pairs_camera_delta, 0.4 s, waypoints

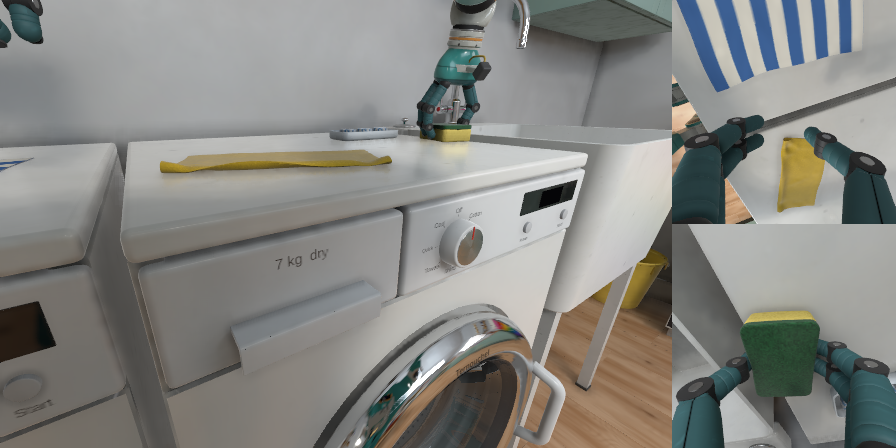R 227 -199 639, -5 85 52, -96 10 -27, 56, tips 0 -37 146, 12 35 147, -12 36 147. L -251 -152 226, -5 85 52, -23 -51 83, 44, tips 0 31 145, 12 -30 147, -12 -30 146. Camera 64, 0 -93 -35

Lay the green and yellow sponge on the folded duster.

R: position x=+0 y=-11 z=-4 rotation rx=+0.0 ry=+0.5 rz=+0.2 grip=-24 thumb thumb_x=+0 thumb_y=+12 thumb_z=-2 index index_x=+0 index_y=-9 index_z=-1 middle middle_x=+0 middle_y=-9 middle_z=-1 | L: rotation rx=+0.8 ry=-0.2 rz=+0.2 grip=+1 thumb thumb_x=+0 thumb_y=+0 thumb_z=+0 index index_x=+0 index_y=+0 index_z=+0 middle middle_x=+0 middle_y=+0 middle_z=+0
